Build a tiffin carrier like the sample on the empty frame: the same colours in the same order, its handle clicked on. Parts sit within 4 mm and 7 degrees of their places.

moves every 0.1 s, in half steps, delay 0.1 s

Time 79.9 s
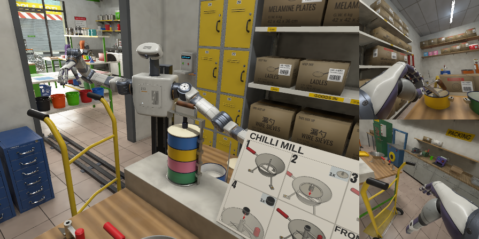C520 R342569584530591471470480407096t515488623i521606624m504606625r487607622l472604602e326577689 L646628457554542427434575494016t516467624i522437626m504436625r488442622l472441609e563618561

L486498519
L483498518
L479498519498500498500
L474500524
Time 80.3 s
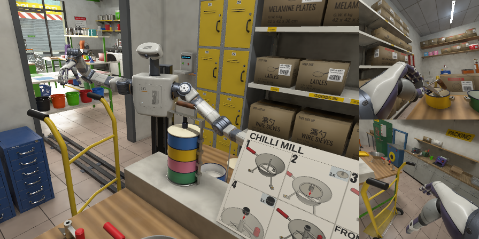C520 R342569584530591471470480407096t515488623i521606624m504606625r487607622l472604602e327577689 L643627461554542427434575494016t516467624i522437626m504436625r488442622l472441609e564627568

L473500528
L471498529
L468498531
L463500537
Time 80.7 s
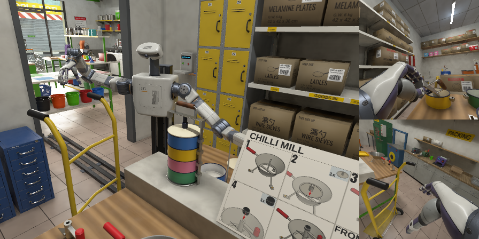C520 R342569584530591471470480407096t515488623i521606624m504606625r487607622l472604602e327577689 L637627467555541427434575493016t516467624i522437626m504436625r488442622l472441609e566636579

L459500539
L458500542500500500500
L458498542
L456500542
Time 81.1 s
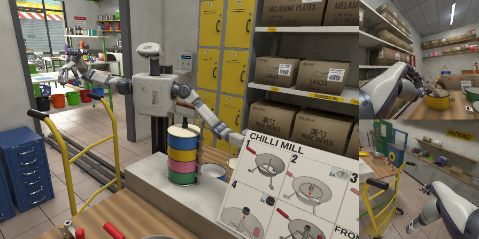C520 R342569584530591471470480407096t515488623i521606624m504606625r487607622l472604602e327577689 L629628475555541427434575494016t516467624i522437626m504436625r488442622l472441609e566643589

L458500542
L458500542e499520545
L458498542
L458500542
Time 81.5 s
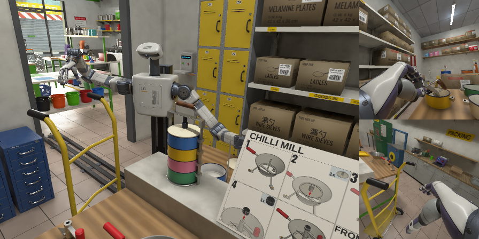C520 R342569584530591471470480407096t515488623i521606624m504606625r487607622l472604602e327577689 L621628483555542427434575494016t516467624i522437626m504436625r488442622l472441609e565647596

L458502542t503470487i498523490m501512495
L458500542
L456500542e492516541
L458498542
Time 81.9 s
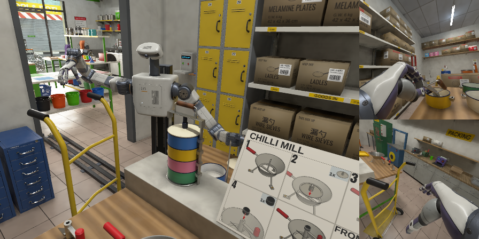C520 R342569584530591471470480407096t515488623i521606624m504606625r487607622l472604602e327577689 L611628493555542427434575494016t515467624i522437626m505436625r488442622l472441609e563652607

L456498542
L458500542
L458500542
L458500542e488512537
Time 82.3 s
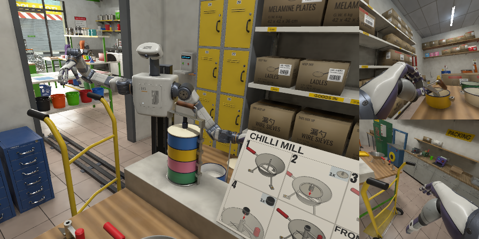C520 R342569584530591471470480407096t515488623i521606624m504606625r487607622l472604602e327577689 L602628502555542427434575494016t515468624i523438626m505436625r488442622l472441609e560656615

L456500542e488510537
L458500542e485510536
L458500542e481512537
L456500542t505469487e481510537
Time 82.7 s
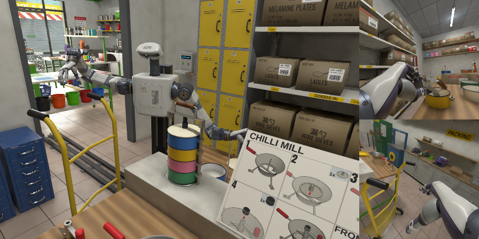C520 R342569584530591471470480407096t515488623i521606624m504606625r487607622l472604602e327577689 L594628511555541427434575494016t515468624i523438625m505436625r488442622l472441609e557658623

L456500542e481510535
L456500542e481510535
L457500540e480508533
L463500537
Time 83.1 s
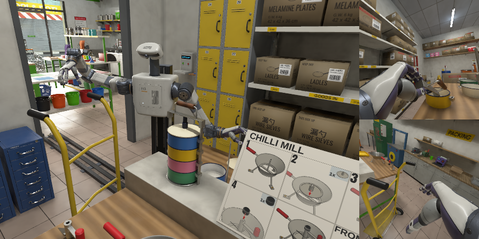C520 R342569584530591471470480407096t515488623i521606624m504606625r487607622l472604602e326577689 L585628519555542427434575494016t515468624i523438625m505436625r488442622l472441609e553660630

L478498523
L491500508
hold
Lt506469487m500511496
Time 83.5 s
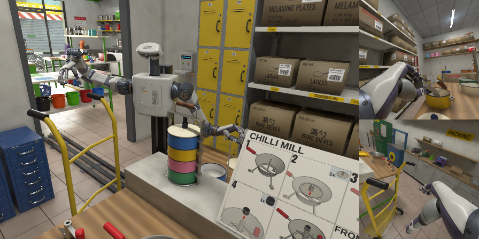C520 R342569584530591471470480407096t515488623i521606624m504606625r487607622l472604602e327577689 L581628523555541427434575494016t515468624i523438625m505436625r488442622l472441609e551660632

hold
L500494500502502498500
L502484498505504495500
L503476495506508491500
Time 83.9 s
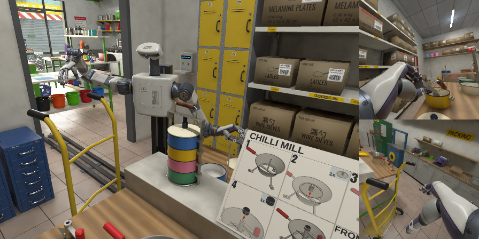C520 R342569584530591471470480407096t515488623i521606624m504606625r487607622l472604602e327577689 L581628523554542427435575494016t516468624i523438625m505436625r488442622l472441609e552660632

L503472493508510488500
L505468493509510486500
L505466493511510485500e544468503
L510468490511510485500
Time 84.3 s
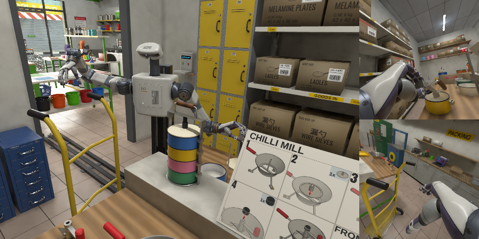C520 R342569584530591471470480407096t515488623i521606624m504606625r487607622l472604602e327577689 L582621522553542426442581504016t516468624i523438625m505436625r488442622l472441609e560655633

L517474482509512486500
L531482471507512486500
L545494460505510487500
L553504452503510487500e530476485
